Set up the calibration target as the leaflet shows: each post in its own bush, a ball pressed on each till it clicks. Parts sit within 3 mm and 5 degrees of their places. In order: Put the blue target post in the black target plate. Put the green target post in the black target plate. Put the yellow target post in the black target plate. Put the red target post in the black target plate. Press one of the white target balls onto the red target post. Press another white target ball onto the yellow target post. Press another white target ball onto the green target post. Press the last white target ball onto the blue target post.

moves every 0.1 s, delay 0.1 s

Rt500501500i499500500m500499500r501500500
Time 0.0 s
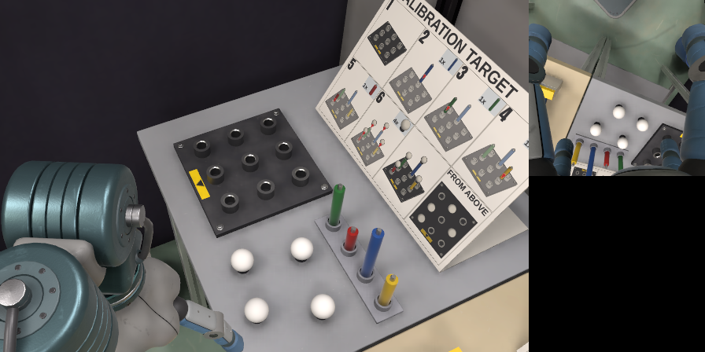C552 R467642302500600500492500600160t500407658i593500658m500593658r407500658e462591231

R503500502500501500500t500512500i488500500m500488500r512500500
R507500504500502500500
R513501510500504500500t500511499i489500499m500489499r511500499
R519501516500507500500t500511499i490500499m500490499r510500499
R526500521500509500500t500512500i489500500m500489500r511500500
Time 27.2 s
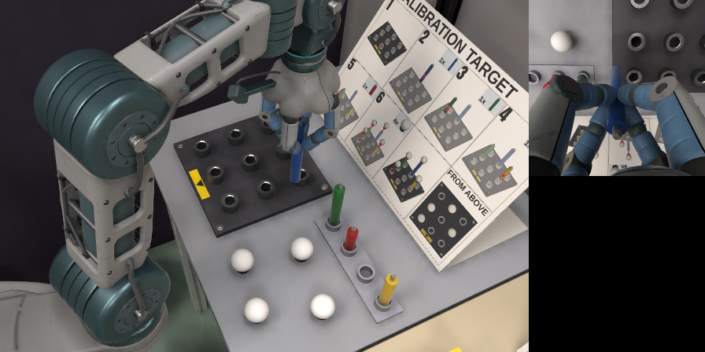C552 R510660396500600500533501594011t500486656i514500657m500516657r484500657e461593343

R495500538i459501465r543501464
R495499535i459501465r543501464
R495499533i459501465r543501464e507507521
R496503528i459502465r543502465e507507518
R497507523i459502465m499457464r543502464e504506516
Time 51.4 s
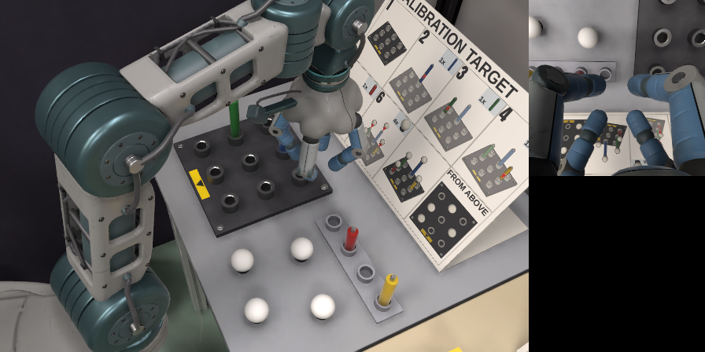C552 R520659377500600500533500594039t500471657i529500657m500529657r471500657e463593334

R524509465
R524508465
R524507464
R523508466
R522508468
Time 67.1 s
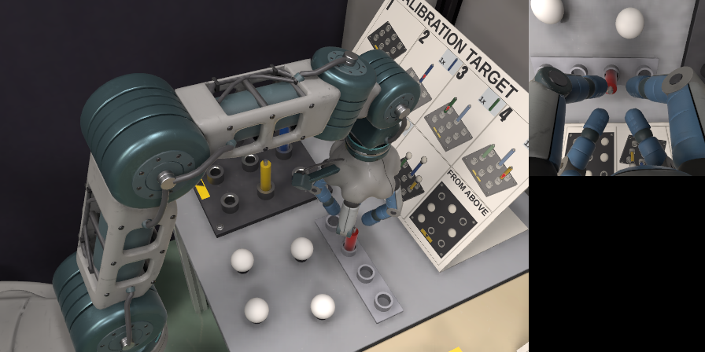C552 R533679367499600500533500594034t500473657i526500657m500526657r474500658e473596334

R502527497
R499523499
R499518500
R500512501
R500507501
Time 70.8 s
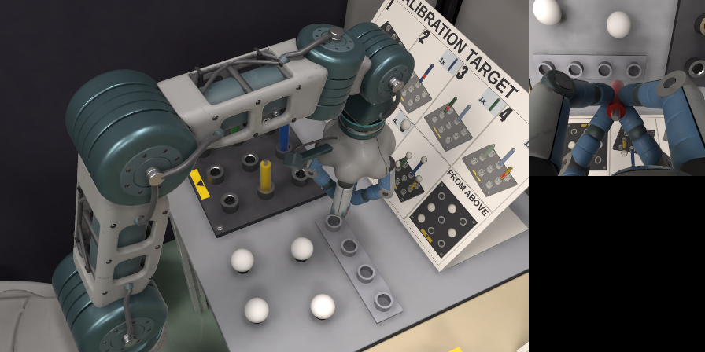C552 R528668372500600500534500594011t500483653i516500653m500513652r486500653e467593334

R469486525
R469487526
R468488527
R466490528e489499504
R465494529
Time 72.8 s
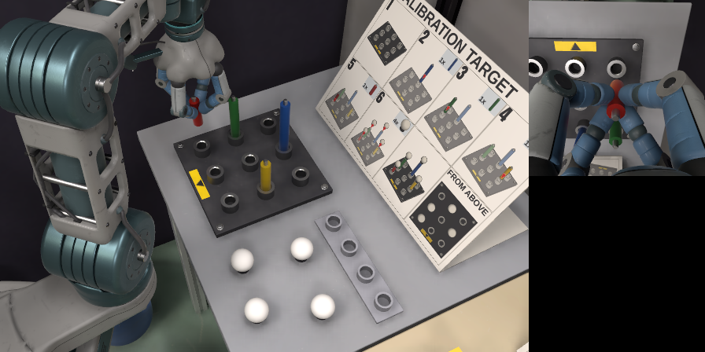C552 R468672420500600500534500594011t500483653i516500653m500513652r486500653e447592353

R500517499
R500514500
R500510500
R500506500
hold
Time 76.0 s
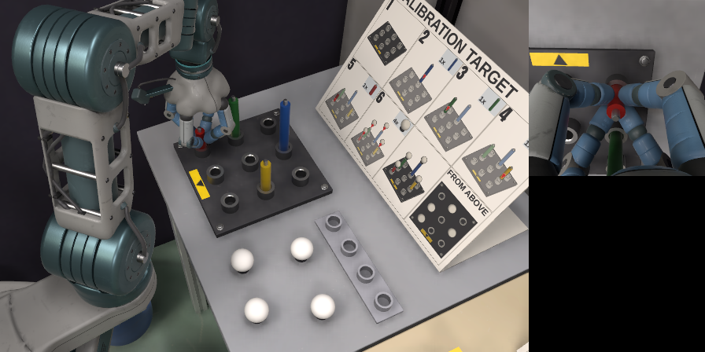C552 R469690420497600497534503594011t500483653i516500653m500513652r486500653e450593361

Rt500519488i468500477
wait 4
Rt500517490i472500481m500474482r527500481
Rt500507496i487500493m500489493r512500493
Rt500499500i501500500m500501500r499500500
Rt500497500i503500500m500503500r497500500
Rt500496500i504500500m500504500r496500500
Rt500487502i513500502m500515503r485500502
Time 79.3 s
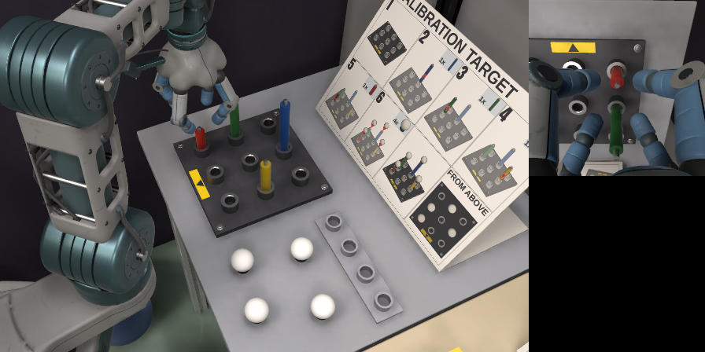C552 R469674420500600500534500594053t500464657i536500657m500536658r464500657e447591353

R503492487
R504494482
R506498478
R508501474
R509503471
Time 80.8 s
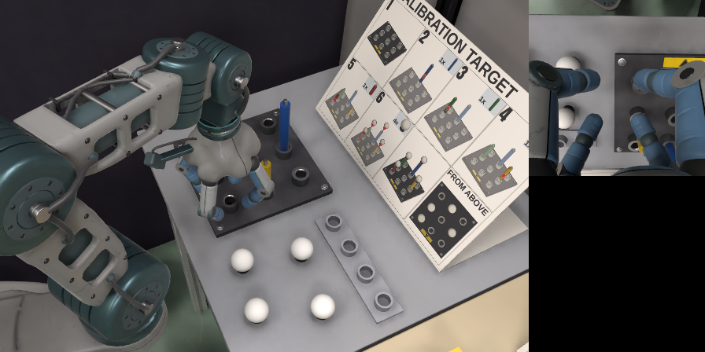C552 R484676375499600500533500594054t500463657i537500657m500536658r464500657e442592318

R511512468
R508518474
R504524484500500499500
R502527493
R501526498e513496505
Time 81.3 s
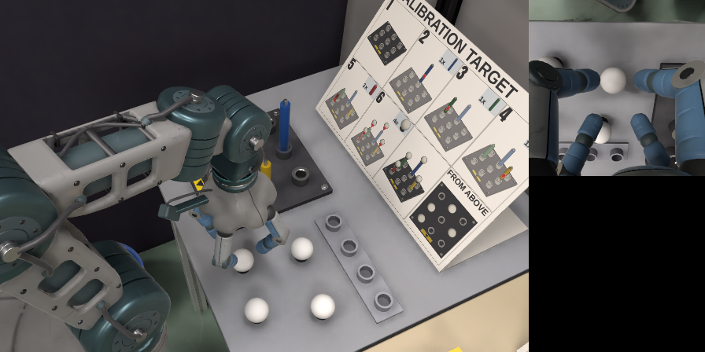C552 R488684360500600501533500594054t500463657i537500657m500536658r464500657e440592313

R500524499e516496503
R500520499e515498502
R499515500e511499502
R499510500e508499501
R499506500e505500501
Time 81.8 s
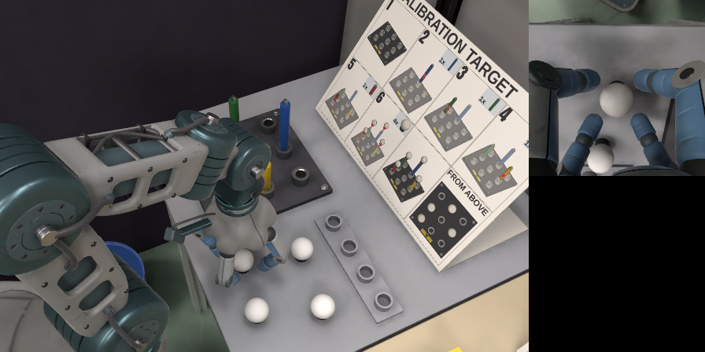C552 R489696359500600500533500594054t500463657i537500657m500536658r464500657e448591315

R500502500500500500500
hold
R500500500
hold
Rm500501500r499500500
R501500500
Rt500503500i497500500m500496500r503500500
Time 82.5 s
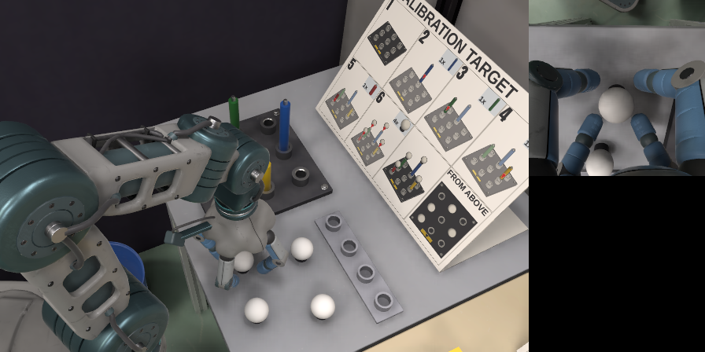C552 R489697359500600500534500594054t500463657i537500657m500537658r463500657e449591315

Rt500504500i496500500m500495500r505500500
Rt500504500i496500500m500495500
Rt500504500i496500500m500495500r504500500
Rt500504500i496500500m500495500r504500500
Rt500504500i496500500m500495500r504500500
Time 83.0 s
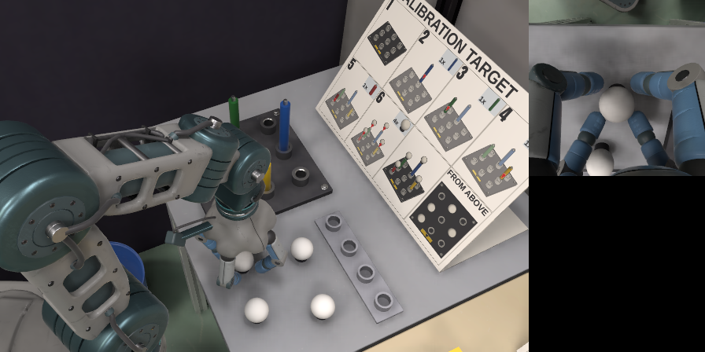C552 R489697359500600500534500594043t500469657i532500657m500530658r468500657e449591316

Rt500504500i496500500m500495500r504500500
Rt500504500i496500500m500495500r504500500
Rt500504500i496500500m500494500r504500500
Rt500499500i496500500m500500499r505500500
Rt500504498i496500498m500493497r505500498
Rt500516492i478500489m500475487r522500488
Rt500526486i464500477m500461475r537500476
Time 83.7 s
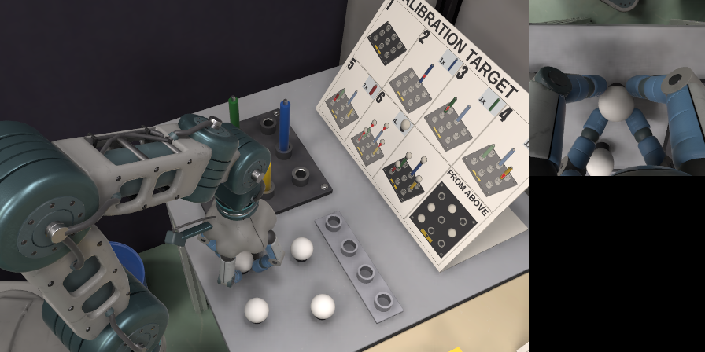C552 R489697359500600500534500594033t500473657i526500657m500525658r474500658e449591315

Rt500530482i458500470m500456468r542500470
Rt500529483i459500471r541500471
Rt500528484
hold
hold
R500497500e502500495
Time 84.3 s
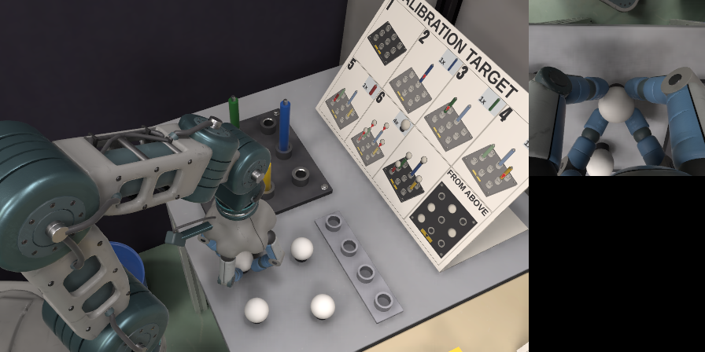C552 R489697359500600500534500594029t500475656i524500656m500524657r476500656e449591316

R500494500e502500493
R500489499e499500491
R500485500
R501479501
R500475501
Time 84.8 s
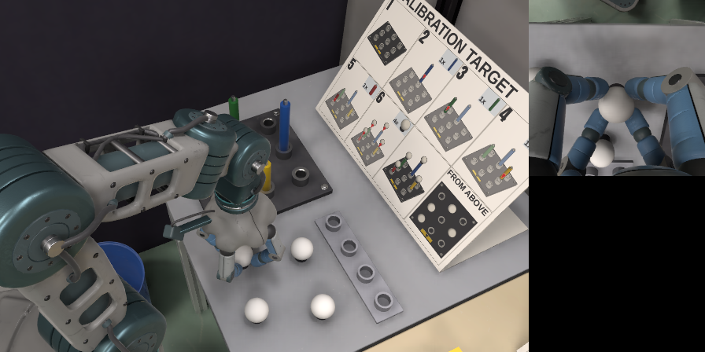C552 R489692359500600500534500594029t500475656i524500656m500524657r476500656e448591312

R500471503
R498470506
R495473516
R492478526
R489485534
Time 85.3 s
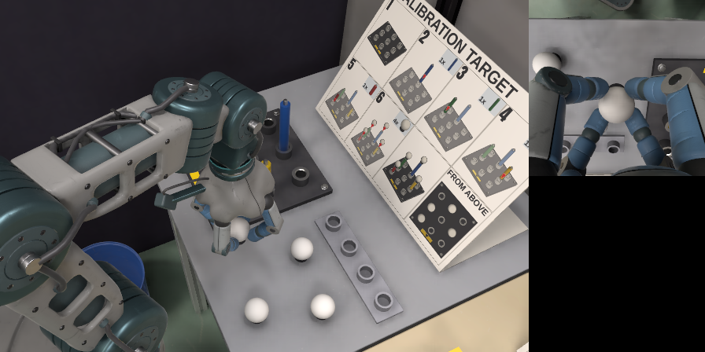C552 R487676365500600500534499594029t500475656i524500656m500524657r476500656e445591310

R487490537
R486492539
R485492539
R486492541
R486491541
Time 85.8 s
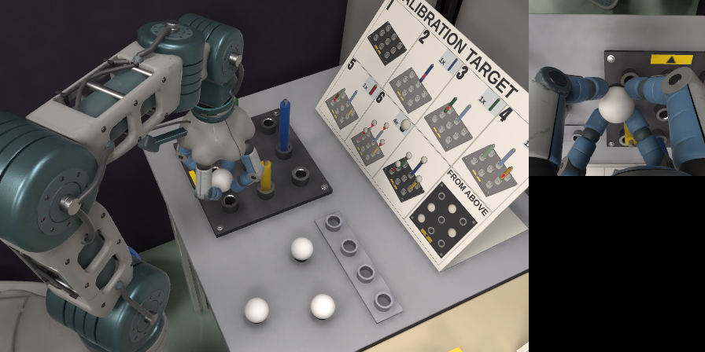C552 R479672385500600500534500594029t500475656i524500656m500524657r476500656e449591322

R486492541
R486492540
R487494539
R488496538e506502530
R489498535
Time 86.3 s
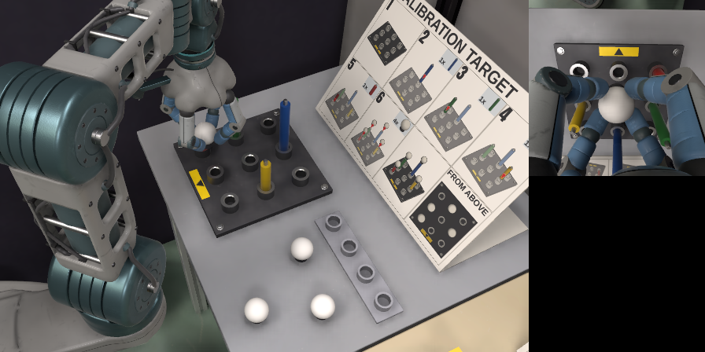C552 R472668407500600500534500594029t500475656i524500656m500524657r476500656e451591339

R491499531
R492502528
R494506524
R497511515
R499514506
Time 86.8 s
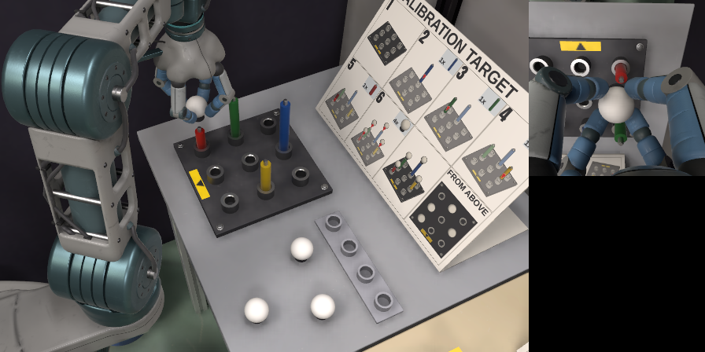C552 R469670420500600500534500594029t500475656i524500656m500524657r476500656e451592351

R499513501
R500508499
hold
hold
R500500500
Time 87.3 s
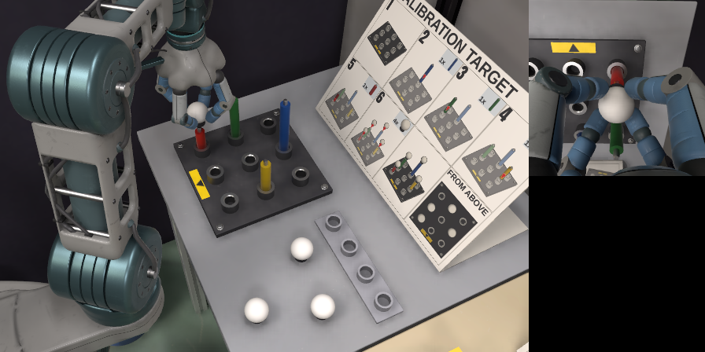C552 R468674420500600500534500594029t500475656i524500656m500524657r476500656e452593352

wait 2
R500500500
R499501500
R499503500
R499504501t500527485r541500470
R499504501
R499503500
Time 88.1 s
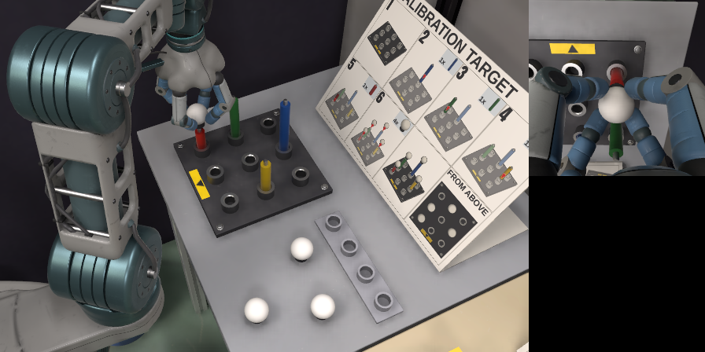C552 R468676420500600500534500594029t500475656i524500656m500524657r476500656e452593352

R499503500
R500503500500500499500
R500504500
R500503499
R500502499
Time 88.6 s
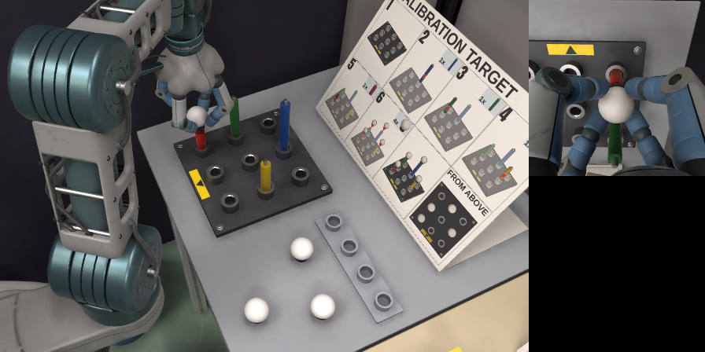C552 R468678420501600500533500594029t500475656i524500656m500524657r476500656e451593352

R500502500
R500503501
R500503500
R500503500
R500502500
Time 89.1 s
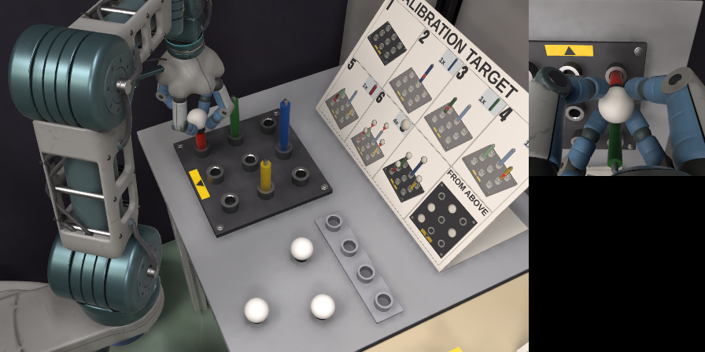C552 R468679420501600500534499594029t500475656i524500656m500524657r476500656e451593353

R500503500
R500503500
R500503499
R500504500
R500500500
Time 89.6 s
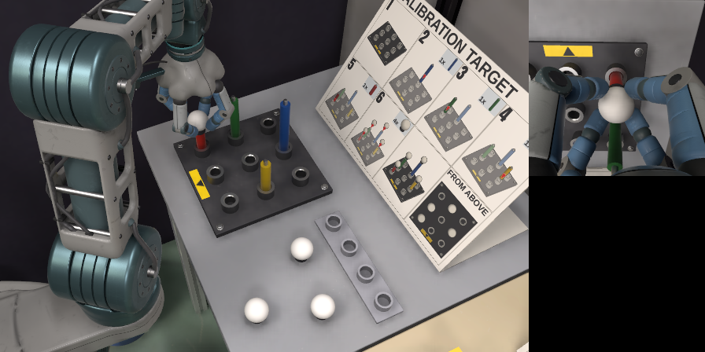C552 R468680420501600501534499594029t500475656i524500656m500524657r476500656e452593353

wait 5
R500501500
R500502500
R500503500
R500504500
hold
hold
hold
R500502500
R500500500
hold
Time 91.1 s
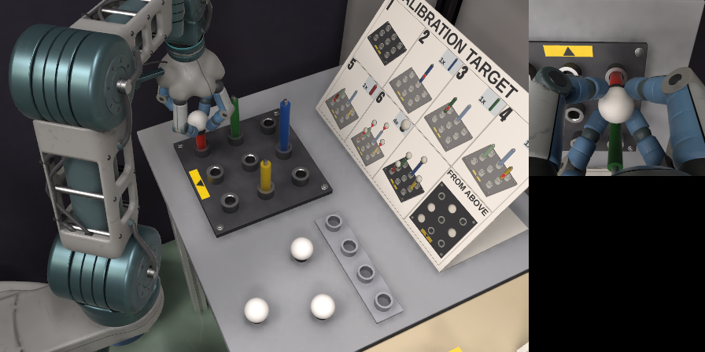C552 R468680420501600500533499594029t500475656i524500656m500524657r476500656e452593353

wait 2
R500499500
R500498500
R500497500
R499496500
R499496500
R500496500t500526486m501457468
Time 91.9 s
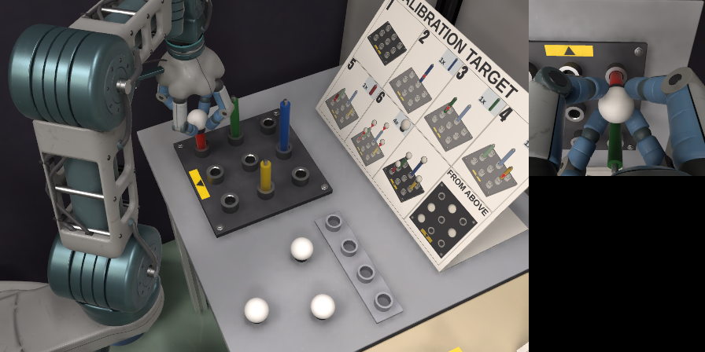C552 R468679420501600500533499594029t500475656i524500656m500524657r476500656e451593353

R500496500
R500497500
hold
hold
hold
R500501500
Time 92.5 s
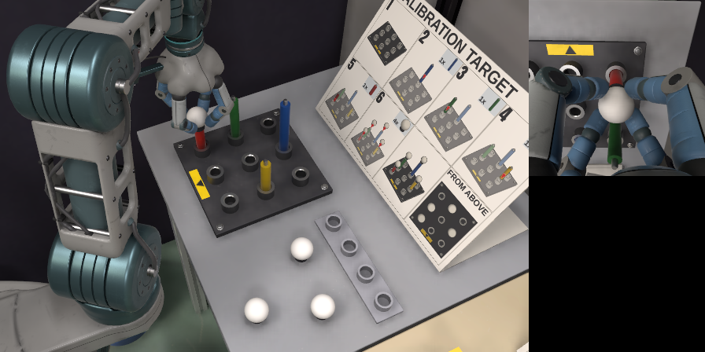C552 R468677420501600500533499594029t500475656i524500656m500524657r476500656e451593353

R500504500
R500505500
R500505500
R500504499
R500504499
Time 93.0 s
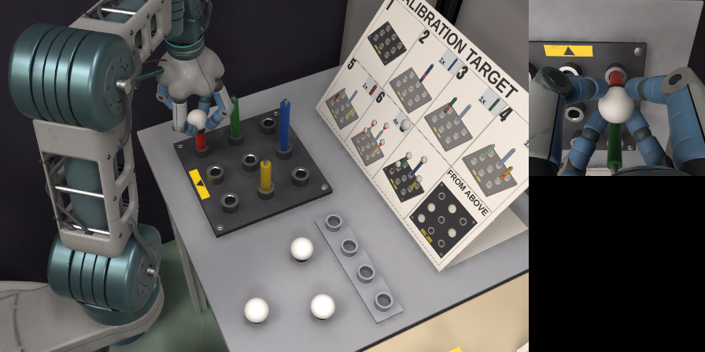C552 R468680420501600500534499594029t500475656i524500656m500524657r476500656e451593353

R500503500
R500504500
hold
R500500500
hold
hold
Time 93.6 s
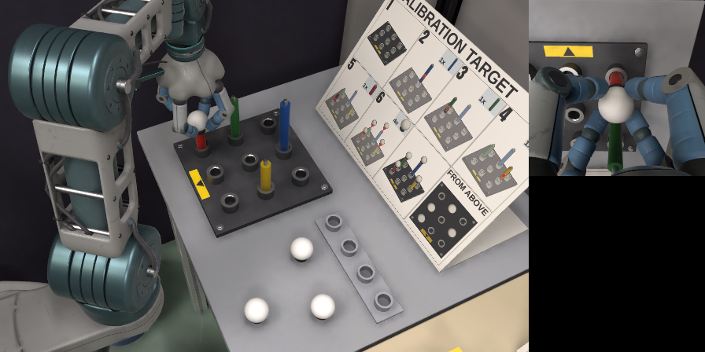C552 R468680420501600500534499594029t500475656i524500656m500524657r476500656e451593353

Ri459500471m501457469
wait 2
Rt500525487i460500472m501458470r540500471
Rt500512495i479500489m501478489r521500489
Rt500499500i501500500m500501500r499500500
Rt500498500i502500500m500502500r498500500
Rt500496500i504500500m500504500r496500500
Rt500491500i508500500m500511500r491500500
Rt500490501i509500501m500511500r490500501
Rt500494501m500507500r493500501
hold
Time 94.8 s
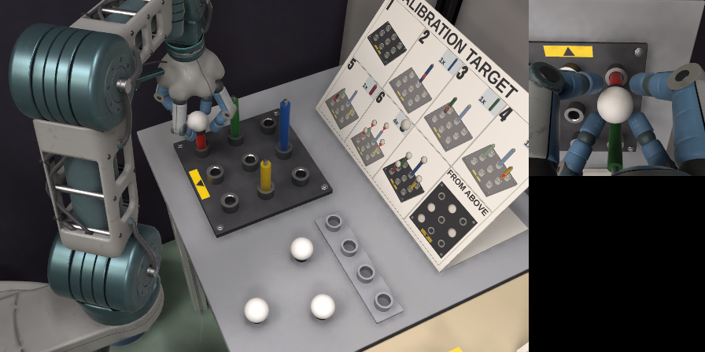C552 R468680420501600500534499594050t500465657i533500657m500534657r467500657e451593353

R500498500
R500495500
R500491500
R500486500500500501500
R500482500
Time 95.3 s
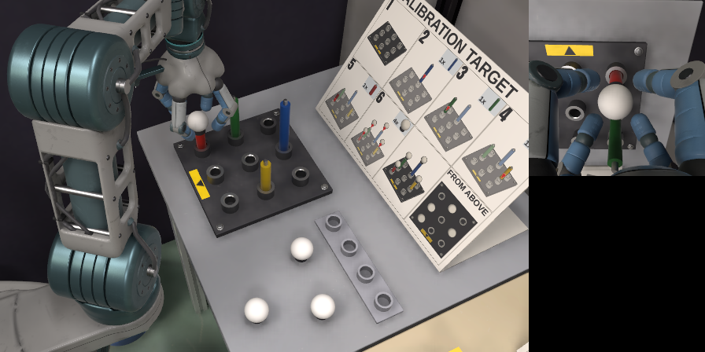C552 R468677420501600500533500594054t500463657i536500657m500536657r464500658e451593352

R500480501
R500483501
R500486500
R500491500
R499496500
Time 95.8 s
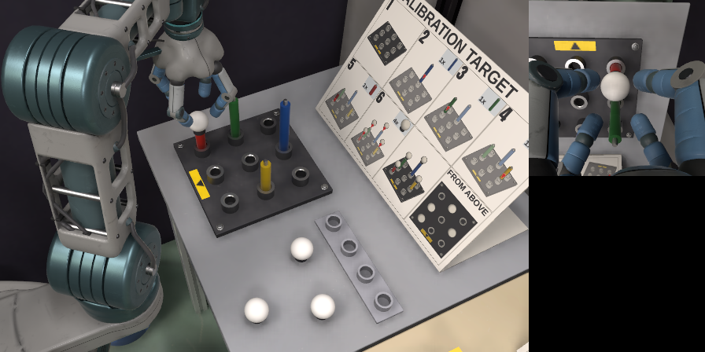C552 R468668420500600500534500594054t500463657i536500657m500536657r464500658e450592351

hold
hold
hold
R501499498
R502497496
R504494492
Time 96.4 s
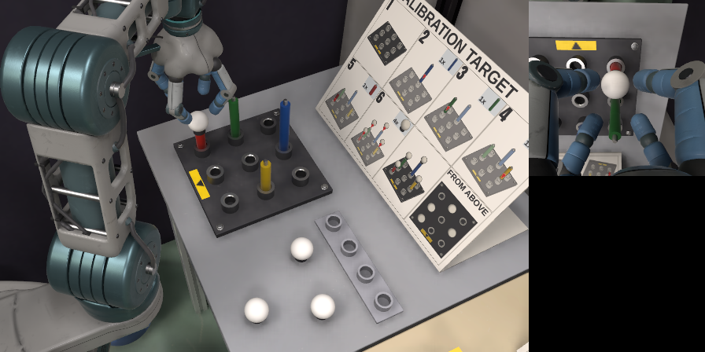C552 R468668420500600500533500594054t500463657i536500657m500536657r464500658e450592350

R506493488
R509495484
R513497481
R517499479
R520501477
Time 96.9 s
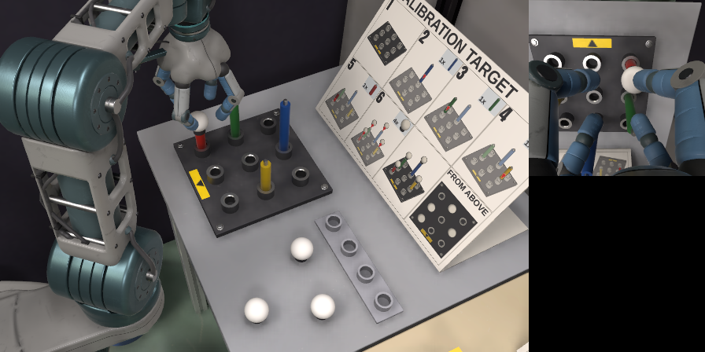C552 R473665412500600500533499594054t500463657i536500657m500536657r464500658e451591343

R522502475
R523502473
R524501471
R525501470
R527502469
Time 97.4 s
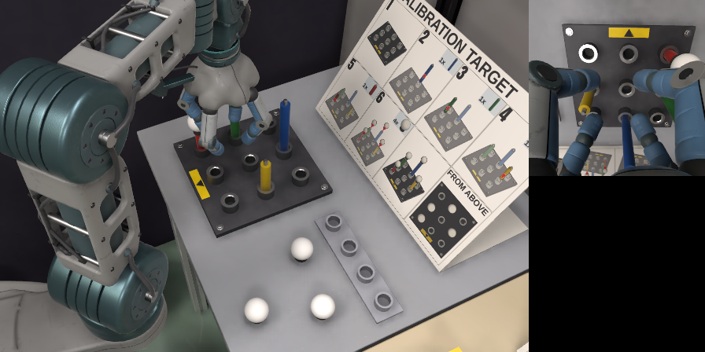C552 R484666400500600500533500594054t500463657i536500657m500536657r464500658e452591336

R528504468
R527506468
R526507468
R526510468
R525513469
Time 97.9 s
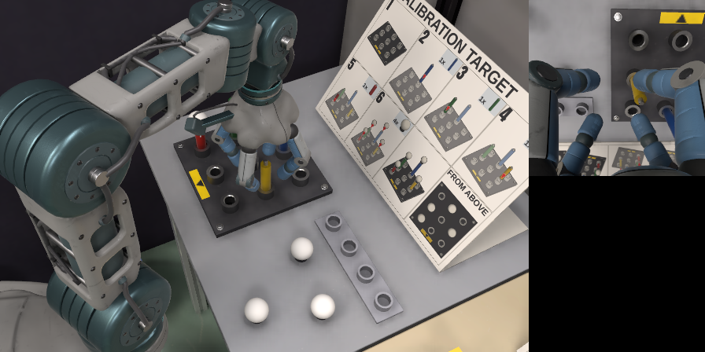C552 R499669382500600501533500594054t500463657i536500657m500536657r464500658e454591326

R524515470e510501490
R523517471
R520520474
R516524480
R510528487
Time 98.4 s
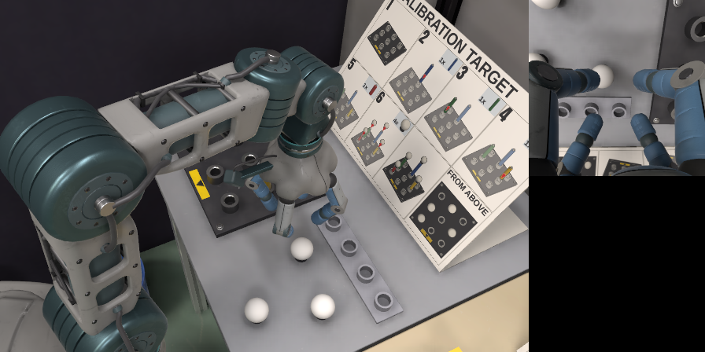C552 R511678367500600500533500594054t500463657i536500657m500536657r464500658e459591323

R505529492
R501527498
R499524500
R499520500
R500515500500500500500
